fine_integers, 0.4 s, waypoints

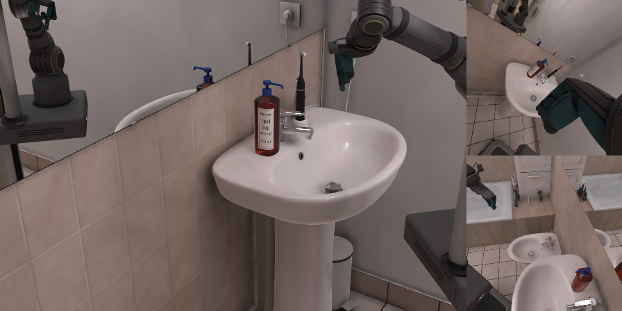R 117 392 373, 1 0 -100, 100 1 1, 0, tips 18 37 68, 15 40 104, 5 37 62. Camera -1160 847 878, 88 -14 -45, -17 -98 -2
11728,39152,37318,22017,22297,187,0,1832,3708,6778,1451,3972,10444,496,3667,6242

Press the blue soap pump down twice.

21570,40204,36386,20303,23209,1518,0,1821,3771,6779,1419,4110,10479,499,3666,6226
